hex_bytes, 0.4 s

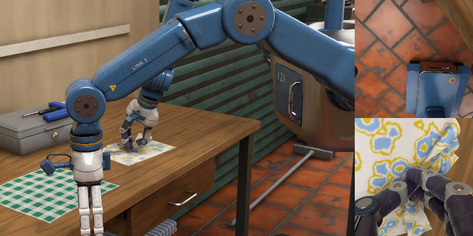R -126 541 1523, -33 90 28, -83 -42 37, 0, tips 0 -5 146, 12 -1 146, -12 2 147. L -160 497 964, 0 100 0, -22 0 98, 126, tips 0 75 145, 12 -74 147, -12 -74 147. Camera 567, 0 29 96, 100 -1 0

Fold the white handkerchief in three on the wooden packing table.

80D7E57DE851817803E4D8006E683380090782580091C824800800800800800800000800800800800800800800800800
